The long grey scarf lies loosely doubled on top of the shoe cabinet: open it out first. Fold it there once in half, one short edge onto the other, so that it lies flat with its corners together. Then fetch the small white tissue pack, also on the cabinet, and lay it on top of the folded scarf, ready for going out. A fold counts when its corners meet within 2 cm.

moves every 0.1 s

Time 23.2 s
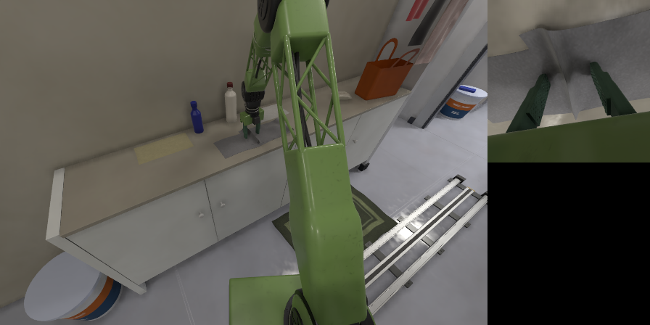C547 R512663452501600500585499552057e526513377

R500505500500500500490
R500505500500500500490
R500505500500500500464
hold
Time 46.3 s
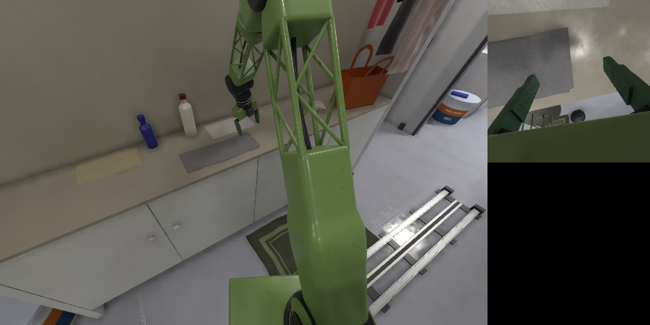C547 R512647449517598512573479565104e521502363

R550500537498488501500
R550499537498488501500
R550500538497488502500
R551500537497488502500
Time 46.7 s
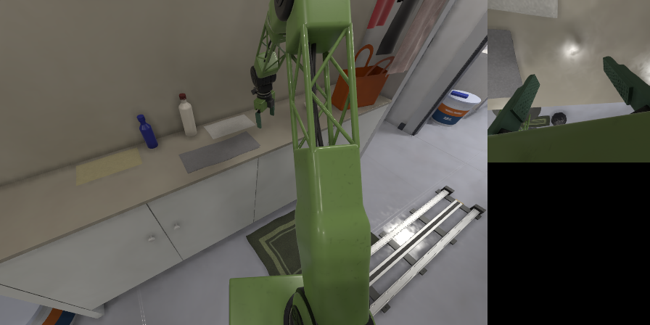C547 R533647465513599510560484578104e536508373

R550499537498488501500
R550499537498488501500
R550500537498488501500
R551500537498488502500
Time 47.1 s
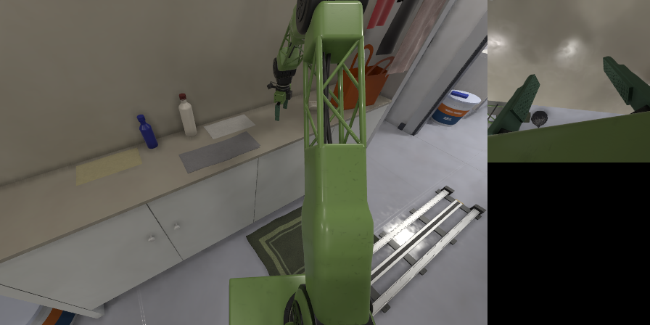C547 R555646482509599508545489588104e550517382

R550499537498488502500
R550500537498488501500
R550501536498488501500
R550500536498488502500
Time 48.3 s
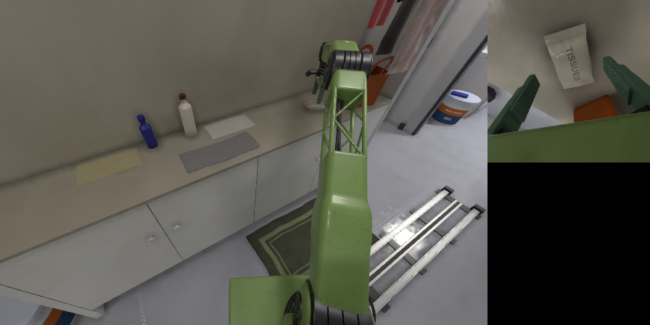C547 R611646522500600500501500600104e585565411

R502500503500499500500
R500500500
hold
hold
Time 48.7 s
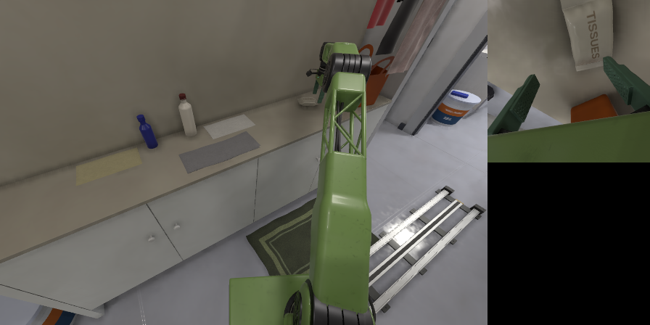C547 R612646523500600500500500600104e586567411

hold
hold
R491501503
R482501507
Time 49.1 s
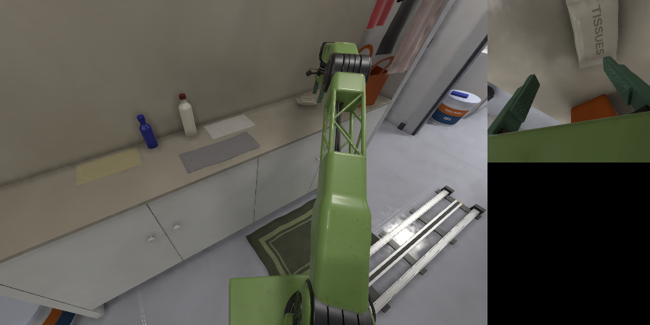C547 R610646523500600500500500600104e585567412

R474502510
R472502511
R471503511500501499500
R472503510
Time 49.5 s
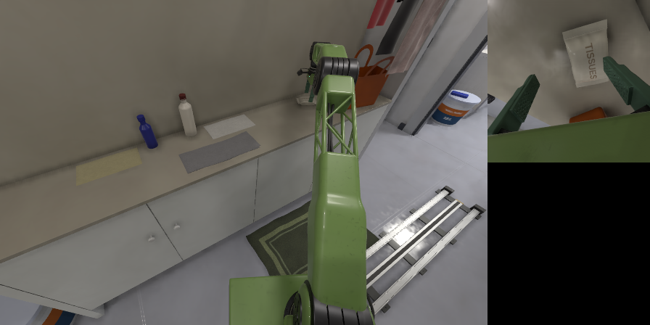C547 R599646528500600500501500600104e578571415

R478502508
R484502506
R491501503
hold
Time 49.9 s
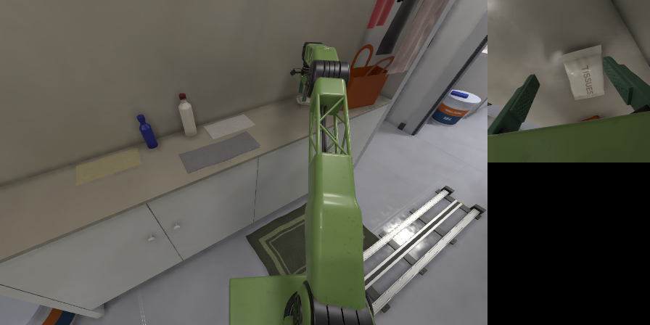C547 R591647530501600500501500600104e574573417

hold
hold
hold
B503492500
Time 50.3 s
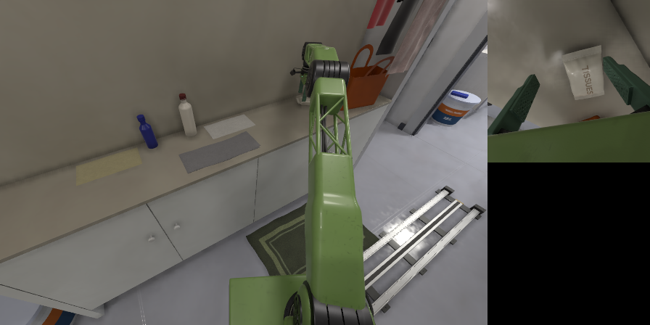C547 R591647530501600500501500600104e574573417

B510480500
B515471500
B514471500
B509482500
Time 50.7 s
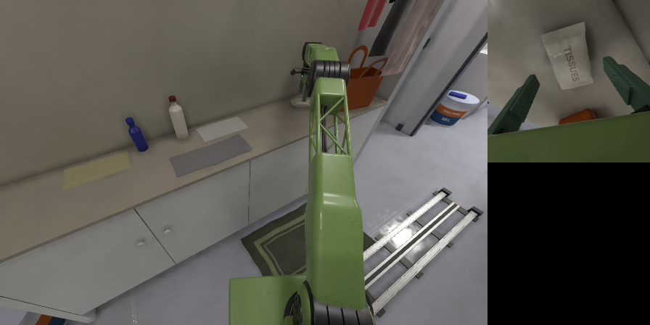C547 R591647530501600500501500600104e572573416

hold
hold
hold
hold
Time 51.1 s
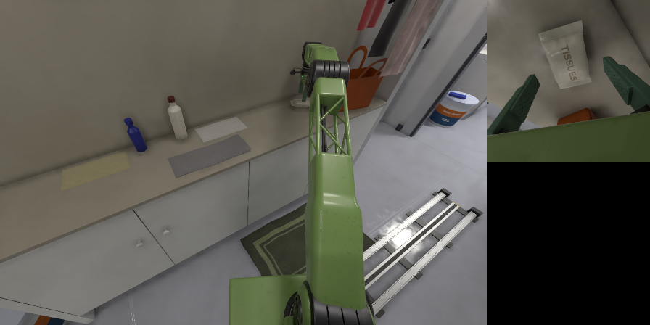C547 R591647530501600500501500600104e574573417

hold
hold
R500506500
R500513501
R500520501
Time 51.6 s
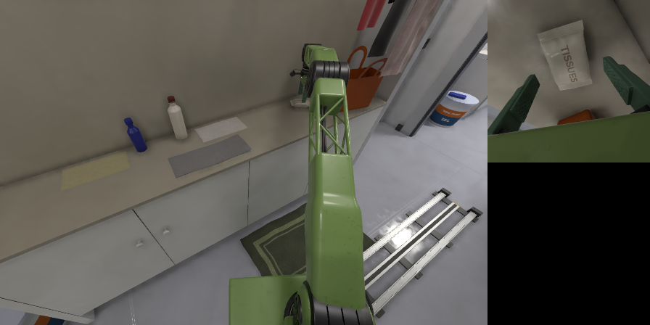C547 R591650530501600500501500600104e574574417

R500522500
R500521500
R501518500
R500513500
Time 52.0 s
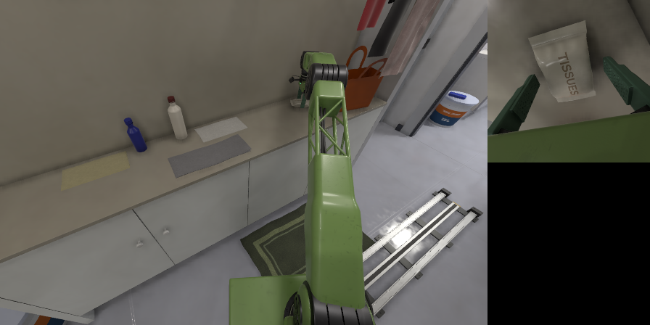C547 R591659530501600500501500600104e574577418

R500508500
R500504500500499500500
hold
hold
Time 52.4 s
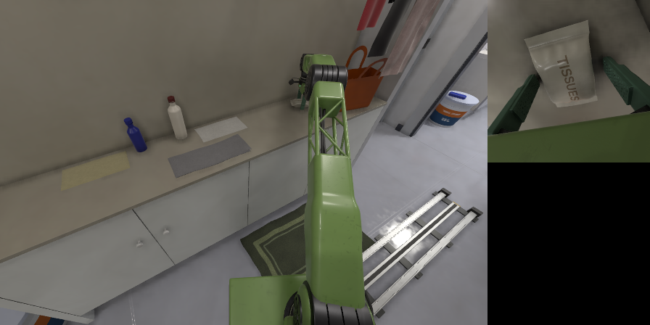C547 R591661530501600500500500600104e574577418

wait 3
R500500500500500500460
R500500500500500500460
R500500500500500500460
hold
hold
R500500500500500500460
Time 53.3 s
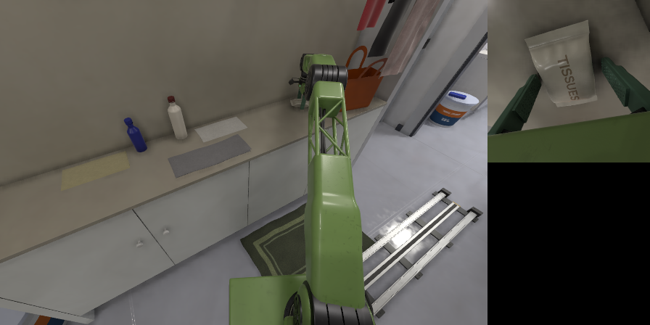C547 R591661530501600500500500600091e574577418

R500500500500500500462
hold
hold
hold
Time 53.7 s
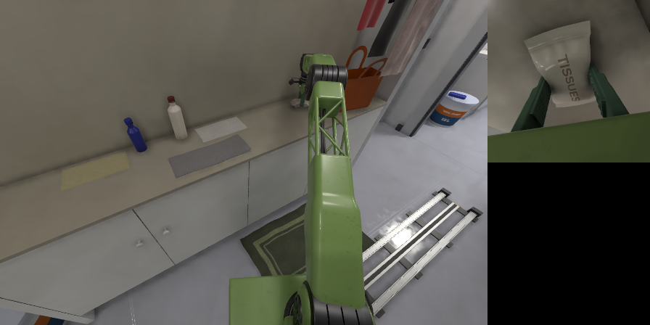C547 R591661530501600500500500600055e574577418

hold
hold
R500490500
R499479500500500501500
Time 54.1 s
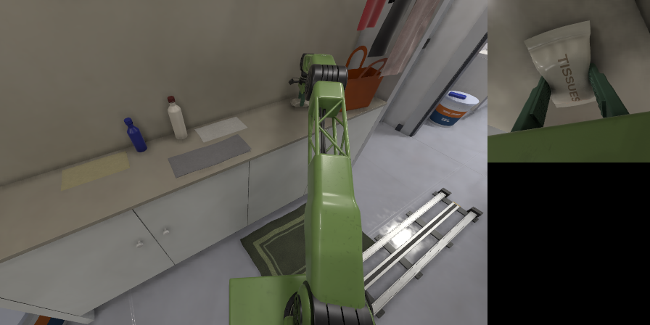C547 R591660530501600500500500600055e574577418

R496469497
R491467492
R480468482500498500500
R471473473500496500500
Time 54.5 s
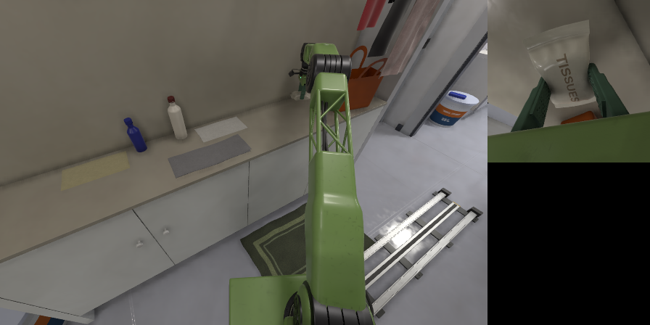C547 R587646526500600500499500600055e571565413

R462484465500495500500
R456494461500494500500
R454498459500494500500
R454498458499494500500
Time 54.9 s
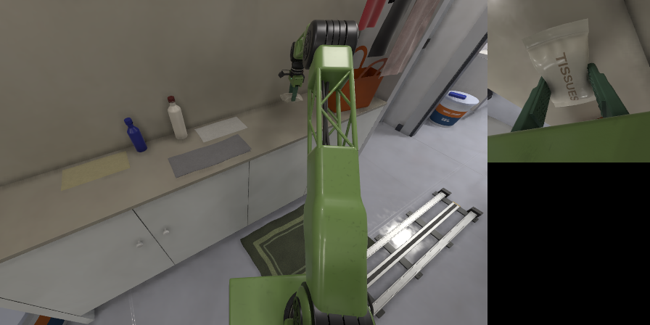C547 R569642510500600501491499600055e561541401

R455499458499494500500
R454499458500494501500
R454499458500494501500
R454499458499495500500
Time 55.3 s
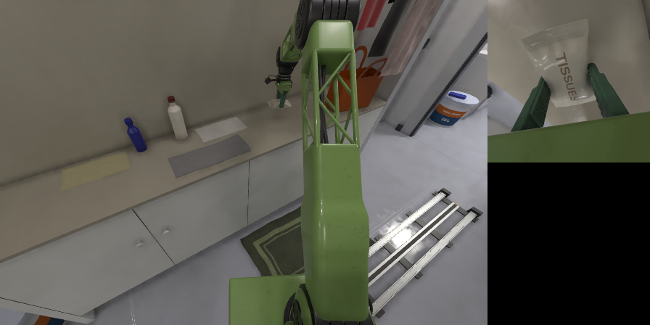C547 R549642492499600501482499598055e549524389

R454499459499495500500
R454498459499494500500
R455499458499494500500
R454500458499494500500
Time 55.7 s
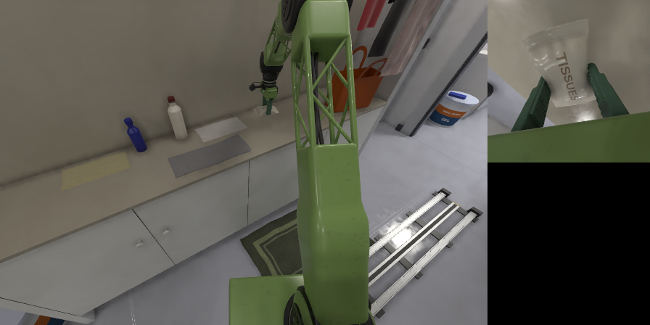C547 R529642473500600500474500596055e538513378

R454499458500494501500
R454499459500494501500
R454499459499494500500
R454499459499495500500
